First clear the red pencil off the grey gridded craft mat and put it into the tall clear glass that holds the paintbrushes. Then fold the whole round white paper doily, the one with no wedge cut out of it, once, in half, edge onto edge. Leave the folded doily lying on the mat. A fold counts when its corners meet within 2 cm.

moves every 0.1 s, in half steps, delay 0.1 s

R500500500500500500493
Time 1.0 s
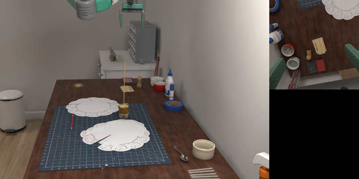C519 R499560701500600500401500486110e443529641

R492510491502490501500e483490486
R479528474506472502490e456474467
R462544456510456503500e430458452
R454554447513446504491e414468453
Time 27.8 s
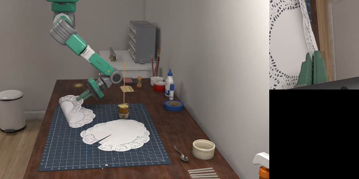C519 R432648629419549467455413482002e420560627

R522526509
hold
R500502500
hold
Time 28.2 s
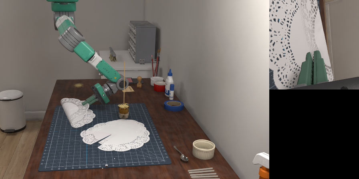C519 R437654631418547467457412482002e426566629

hold
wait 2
R518512508
R535524514501500498500
R541534518504500489500
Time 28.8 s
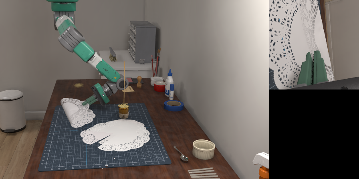C519 R438655632418547467456412482002e427567630

R528536511507500479500e494508500
R513532504512500470500e470490488
R506526502513500466500
R498516499514500465500
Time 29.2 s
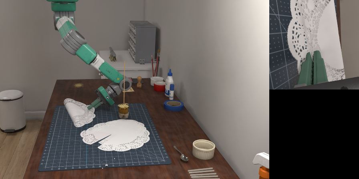C519 R444662634425559469446419478002e427570630

R496506499516500463500
R496500499516500463500
R496500499514500465500e418470486
R496500499514500465500
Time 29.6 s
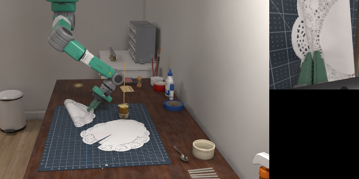C519 R444664634442578477428438470002e412565626

R496498499514500465500
R494498498516500465500
R494498498516500463500
R494500498516500463500
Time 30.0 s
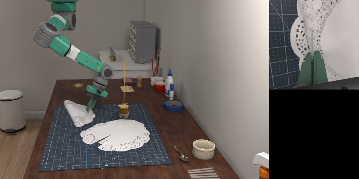C519 R443663634464592485415461465002e395561625

R494500498514500465500e406496518
R496500499513500466500
R498500499512500470500
R502506501510500476500
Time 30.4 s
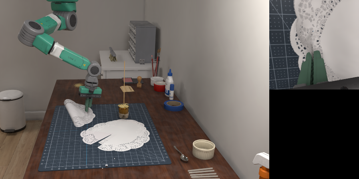C519 R442663633487599495408486462002e376560628

R511510504509500480512
R520508509509502480500e468514513
R524504510507502477521e470514513
R524498510508500475500e467516517
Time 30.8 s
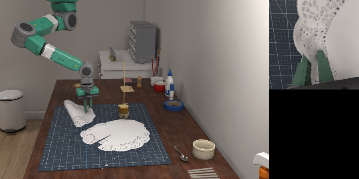C519 R444665634503600502408504462014e367563631

R526494511511500472522e464518520
R526488511512500470500
R526484511512500468523
R523480512513500466500
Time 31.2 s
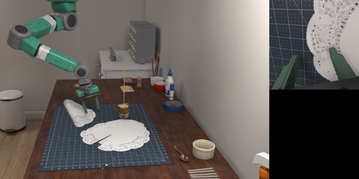C519 R449663636522597509410523463056e360566635

R520476509516500465523
R510478503516500463500
R500482500514500463500
R492484498514500463500
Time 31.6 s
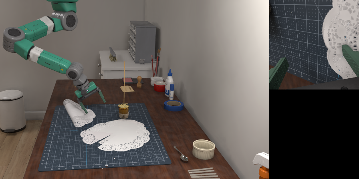C519 R453659638544588519419548467100e349572642

R491484495514500465500e453550560
R493490496509500478500
R498496499503500490500
R502500501
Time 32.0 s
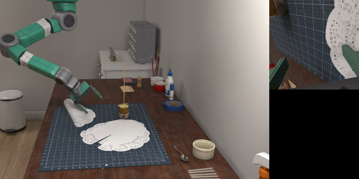C519 R451656637562574526432568472100e340581653

hold
hold
hold
hold
R492496498508500482500
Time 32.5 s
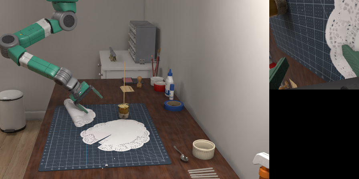C519 R452656637563573526432568472100e340582654

R484490492517500461500
R478488495520500452500
R481486494517500453500
R484490492516500457500
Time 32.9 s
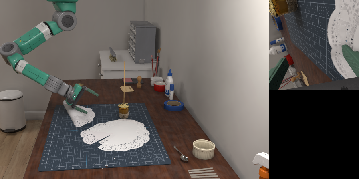C519 R448654636579552533452585480100e337594665

R484492492517500461500
R485494493515500467500
R489496496511500474500e517534520
R492498498506500481500
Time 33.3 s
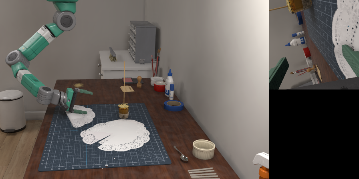C519 R445652635589527537475596490100e340608676

R494500498504500489500
hold
R500496500
R501474503498496508500
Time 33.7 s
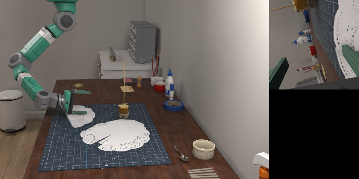C519 R444652634591519537482598493100e342611678

R496454505492488516494
R485462506487474527500
R473484510482460534486e490418421
R464504513475446538500e505410407
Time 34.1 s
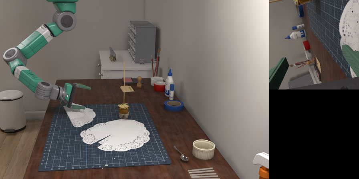C519 R442645636582534546470594483100e338604672

R457514515468438540479e518408407
R455518517460434538500e525412418
R454518519455434534486e524416432
R452518518450432530500e519420447
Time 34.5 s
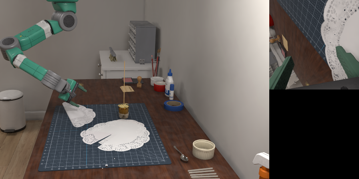C519 R434648639544566561462575446071e341585654

R450518517448432525493e515426461
R450518517446432518500e506432475
R452518518446434512493
R452516518446434505500
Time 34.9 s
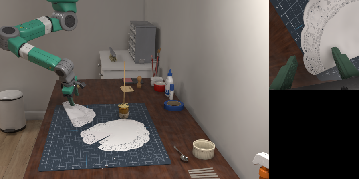C519 R423652642506590542488543410057e344570646

R455516517446436499495
R461518515454446493500
R469522511463456490500
R480534508477472493500
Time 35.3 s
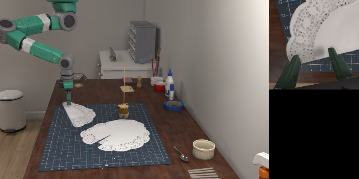C519 R415655645498600508528509405052e339562649

R490544505489486496500
R497548501
R498544499e507526498
R500528500e510516495
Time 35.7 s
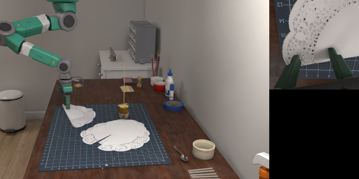C519 R413664646500600501538500407052e336565653

R500504500
R499468497
R504440489
R516442457
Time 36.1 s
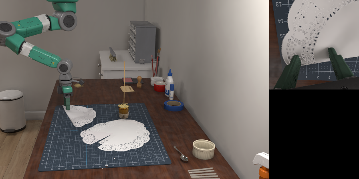C519 R413662646500600500537500407052e336566652

R532464422
R542484398500500500500
R545494388
R545498388e560500452
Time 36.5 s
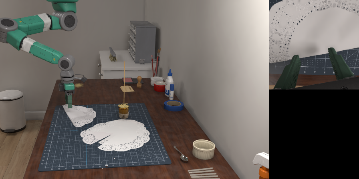C519 R419656630500600501538501407052e341560647

R547500389
R541502402
R531508424
R517526453
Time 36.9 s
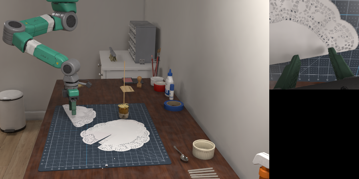C519 R428656609500600501538501407052e353562638

R507542477
R502550494e514524496
R501546498
R500530500
